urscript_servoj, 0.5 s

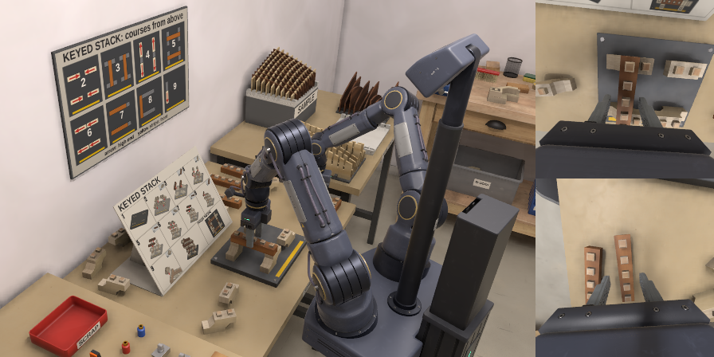R joints 23 42 17 94 -43 50 -99, 499 -293 60, 0 -1 -100, 88 48 0, 52. L joints -28 43 -10 101 -17 45 49, 453 66 100, 0 0 -100, 28 -96 0, 50. Torso joints 505. Base. Camera -399 1062 1105, 54 -66 -52, -75 -66 6
servoj([0.3961, 0.7303, 0.3038, 1.6364, -0.7477, 0.8789, -1.7293]) # right
rq_move(134) # right
servoj([-0.4804, 0.7525, -0.1780, 1.7553, -0.2966, 0.7824, 0.8498]) # left
rq_move(139) # left
set_torso([0.505])
set_base([0.000, 0.000, 0.0000])

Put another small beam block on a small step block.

servoj([-0.4008, 0.5300, -0.2263, 1.9050, -0.3183, 0.8149, 0.7641]) # left
